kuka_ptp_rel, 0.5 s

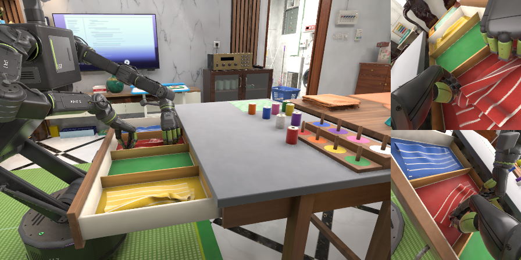R joints 43 58 -80 123 30 -52 43, 361 -162 666, -6 -4 -100, 83 56 -7, 0, tips 14 43 123, 22 55 126, 4 55 125, -13 51 122, -28 52 109. L joints 62 -8 -77 37 87 -50 -49, 533 -140 664, 1 0 -100, -15 99 0, 0, tips 12 -45 122, 22 -54 125, 4 -52 124, -13 -50 122, -28 -52 109. Torso joints 312. Base. Camera 625 -1037 1041, 3 94 -33, 100 -4 -2

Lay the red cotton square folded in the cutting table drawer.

R: PTP_REL {A1 1.87, A2 1.18, A3 1.48, A4 3.89, A5 1.53, A6 -2.26, A7 0.67}
R: GRIP(16.7)
R: SET_thumb({thumb_x -0.3, thumb_y -12.0, thumb_z 2.4})
R: SET_index({index_x 0.3, index_y 9.3, index_z 1.2})
R: SET_middle({middle_x 0.0, middle_y 6.7, middle_z 1.1})
R: SET_ring({ring_x 0.0, ring_y 8.5, ring_z -1.1})
R: SET_little({little_x 0.5, little_y 8.8, little_z 0.0})
L: PTP_REL {A1 4.46, A2 5.84, A3 -6.34, A4 11.16, A5 3.30, A6 0.53, A7 8.13}
L: GRIP(21.1)
L: SET_thumb({thumb_x -0.7, thumb_y 14.6, thumb_z 1.7})
L: SET_index({index_x 0.0, index_y -11.6, index_z 1.2})
L: SET_middle({middle_x -0.1, middle_y -9.8, middle_z 0.5})
L: SET_ring({ring_x 0.0, ring_y -10.5, ring_z -0.1})
L: SET_little({little_x 0.6, little_y -10.8, little_z -0.5})
SET_torso({t1 -1.8})
